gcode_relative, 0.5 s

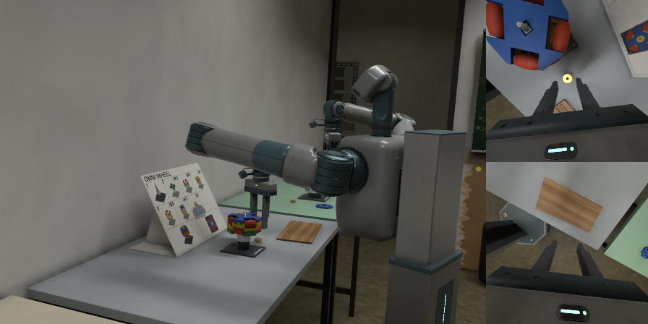R 421 -315 255, 0 0 -100, 66 -75 0, 52. L 522 1 72, -1 1 -100, 100 -7 -1, 46. Base. Camera -627 1360 540, 67 -73 -13, -73 -68 4

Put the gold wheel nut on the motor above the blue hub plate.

T1 G91 G1 X0.1 Y0.3 Z0.1
T2 G91 G1 X0.2 Y-0.6 Z-19.3 A-0.1 B-0.2 C4.9 S46.2
